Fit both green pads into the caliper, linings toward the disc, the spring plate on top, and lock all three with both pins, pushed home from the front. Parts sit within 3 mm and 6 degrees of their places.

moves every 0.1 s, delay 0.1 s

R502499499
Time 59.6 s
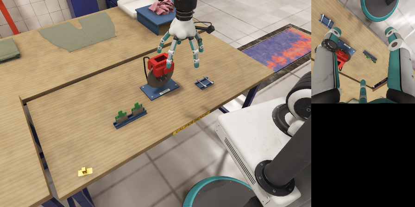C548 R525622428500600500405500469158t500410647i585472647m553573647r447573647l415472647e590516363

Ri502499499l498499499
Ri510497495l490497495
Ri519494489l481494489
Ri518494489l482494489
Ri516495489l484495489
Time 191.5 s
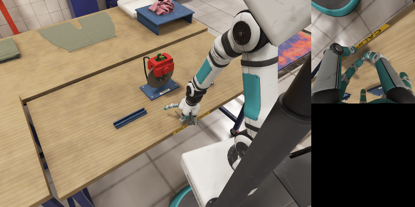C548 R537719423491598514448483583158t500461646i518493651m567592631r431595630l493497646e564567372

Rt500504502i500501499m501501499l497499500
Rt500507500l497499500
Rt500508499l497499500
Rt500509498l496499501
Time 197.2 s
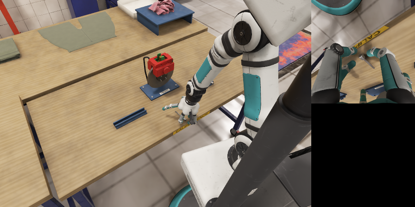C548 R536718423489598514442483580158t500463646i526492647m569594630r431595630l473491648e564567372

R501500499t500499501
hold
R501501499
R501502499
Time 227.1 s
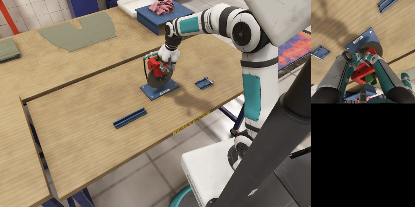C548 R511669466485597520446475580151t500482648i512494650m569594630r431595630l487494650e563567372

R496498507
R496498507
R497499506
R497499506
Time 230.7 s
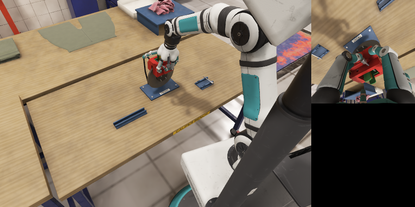C548 R510669468485597521446475580150t500484647i534489648m569594630r431595630l466489649e563567372

Ri507497499l495498498
R501498501l495498499
R501498502
R500499502
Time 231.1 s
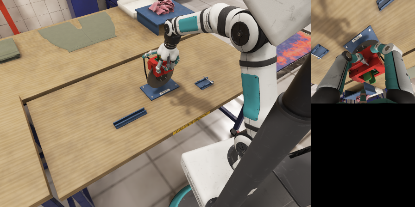C548 R510669468485597521446475580150t500484647i541487647m569594630r431595630l460487647e563567372

R500499502
R500499502
R500499502
R499499502t500502498
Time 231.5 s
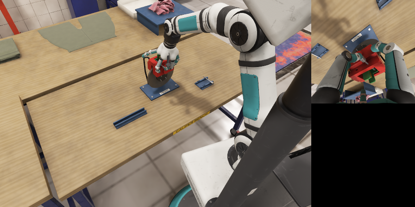C548 R510669469485597521446475580151t500483647i543486647m569594630r431595630l458486647e562568373

R499499502t500505497
R499499502t500508496
R499499502t500511495
Rt500514494
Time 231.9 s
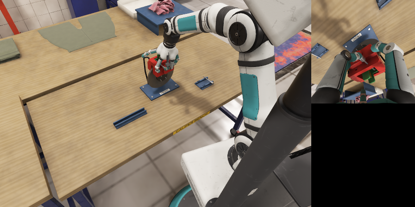C548 R509669470485597520446475580152t500481647i543486647m569594630r431595630l458486647e562568374

Rt500516492
Rt500517492
Rt500515492
Rt500512493
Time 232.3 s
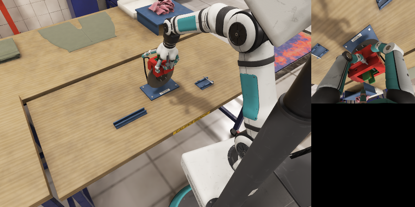C548 R509669470486597520446475580149t500486646i543486647m569594630r431595630l458486647e562568374

Rt500508494
Rt500505496
R499497503t500502497
R499497503t500500499
R499498503t500499500
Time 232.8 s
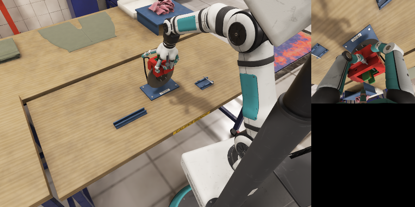C548 R509669470485597520446475580149t500485645i543486647m569594630r431595630l458486647e562568374

R499498502t500501501
R499498502t500503500
Rt500507499
R500499502t500510497
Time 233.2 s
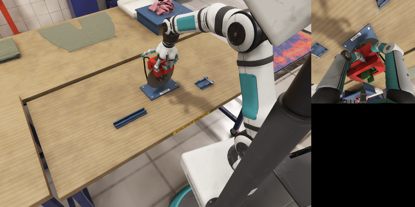C548 R509669471485597520446475580153t500481648i543486647m569594630r431595630l458486647e561568375

Rt500513495
Rt500515492
R499500503t500515491
Rt500513492
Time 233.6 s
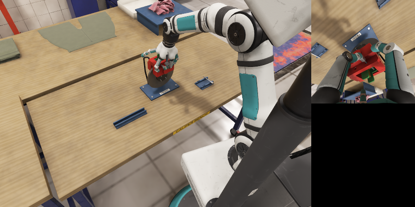C548 R509669471485597520446475580151t500483648i543486647m569594630r431595630l458486647e561569375

Rt500510492
R499498502t500508493
Rt500506494
Rt500506496
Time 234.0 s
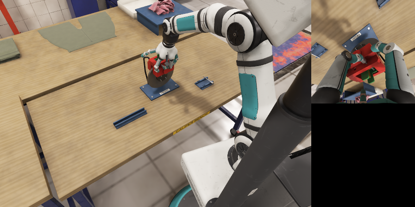C548 R509669471485597520446475580149t500485645i543486647m569594630r431595630l458486647e561569375

R499497502t500505498
R499497503t500506500
R499498504t500507501
R498499504
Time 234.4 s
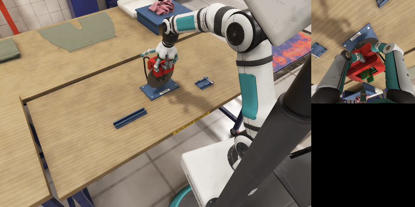C548 R508669471485597520446475580151t500482647i543486647m569594630r431595630l458486647e561569375

R498499504t500511497
R497500505t500512494
R497501506t500511493
R497501507t500506495
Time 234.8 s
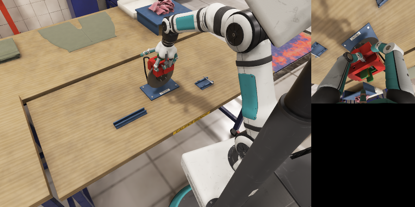C548 R508668472486597520446475580151t500483649i543486647m569594630r431595630l458486647e560569376

R497500506t500502496
R498500505t500503496
R498500504t500507494
Rt500512493
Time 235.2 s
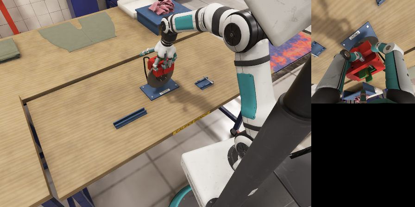C548 R507669474486597520446475580153t500479647i543486647m569594630r431595630l458486647e560570377

R499500503t500517492
Rt500515495
Rt500513497
Rt500512497l499499499
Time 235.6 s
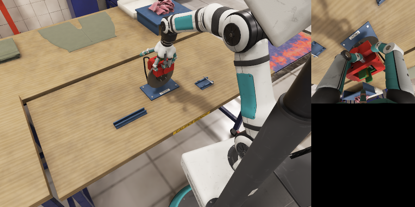C548 R507669474486597520446475580151t500484646i543486647m569594630r431595630l458486647e560570378

Rt500513496
R498500504t500513494
R498500505t500512493
R497500506t500509493l500500501
R496500507t500505495
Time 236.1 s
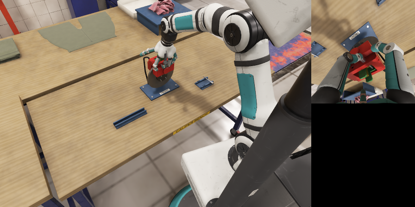C548 R507669473486597520446476580150t500485648i543486647m569594630r431595630l457486646e560570378

R496500507t500505495
R497500506t500509493
R497500506t500513492
Rt500518491
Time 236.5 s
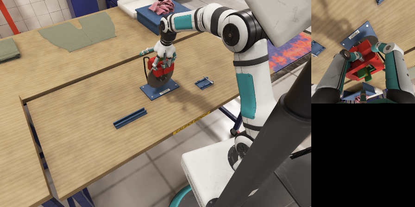C548 R506669474486597520446476580154t500479647i543486647m569594630r431595630l457486647e559571378

Rt500516494l500501499
Rt500514496
Rt500513497
Rt500514496
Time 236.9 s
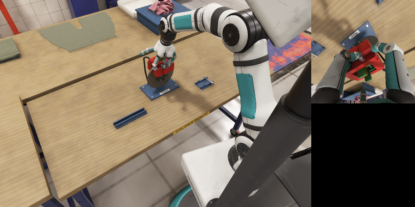C548 R506669474486597520446476580154t500479648i543486647m569594630r431595630l457486646e559571379

R498501505t500517493l500500501
R499502503t500522489
R499502502t500522488
R500501501t500521488
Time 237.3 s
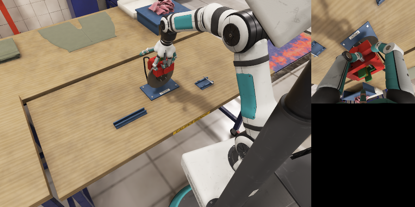C548 R507669474486597519446476581151t500482648i543486647m569594630r431595630l457486647e559571378

R500500501t500518489
R501499500t500515490
R501498499t500512491
R501497499t500508493l500499499
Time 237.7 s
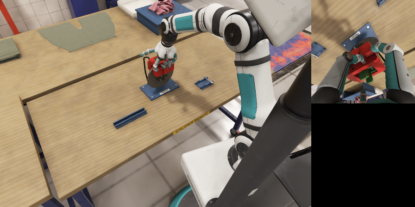C548 R507669473486597520446475580148t500488645i543486647m569594630r431595630l457487647e560570377

R501497499t500504496
Rt500499499
Rt500495503
Rt500492506
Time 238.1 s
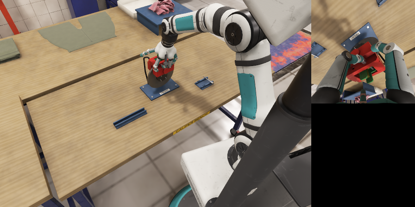C548 R507669473485597520446475580148t500488643i543486647m569594630r431595630l457486646e560569376

Rt500492506
Rt500492501i494502502l505502502
hold
Rt500497498l505502502
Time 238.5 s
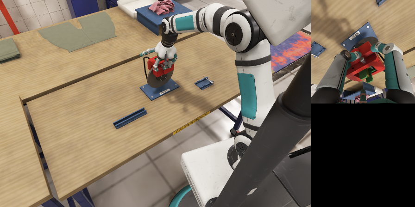C548 R507669473485597521446475580154t500478648i541487648m569594630r431595630l459486647e560569376

Ri494502501l506502502
Ri494502501l506502501
Ri494502501l506502501
Ri493502500l506502501
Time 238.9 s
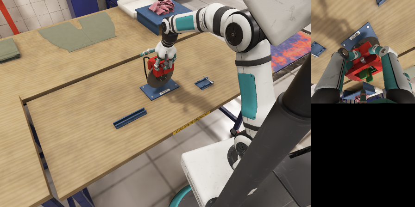C548 R507669473485597521446475580156t500476647i534489650m569594630r431595630l466489649e561569376

Ri492503500l506502501
Ri492503499l506503501
Ri491503498l506503500
Ri490503497l507503499
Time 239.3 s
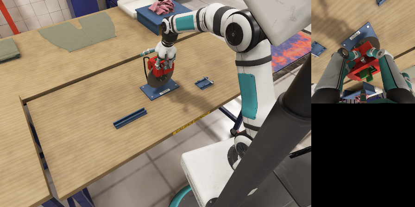C548 R508669473485597521446475580156t500476647i525492649m569594630r431595630l471491651e561569376

Ri492503498
Rl504502500
Rl503502500
Rl503502500
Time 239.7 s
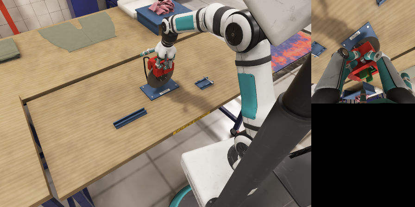C548 R507669473485597521446475580156t500476647i516495647m569594630r431595630l477493650e560569376

Rl503502499
Rl504502499
Rl504502499
Rl504502500
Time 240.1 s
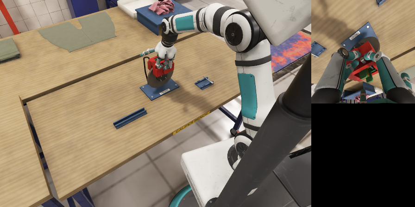C548 R507669473485597521446475580156t500476647i516495647m569594630r431595630l481495649e560569376

Rl503502500
Rl503502499
Rl504502499
R501499500l503501499
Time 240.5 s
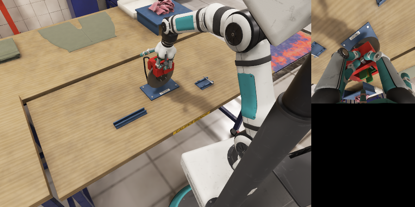C548 R507669473485597521446475580156t500476647i516495647m569594630r431595630l485497649e560569376

hold
R501499500
R501499500l503501499
R501499500l504502499
R501499500l504502499
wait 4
R501499499
R502499498
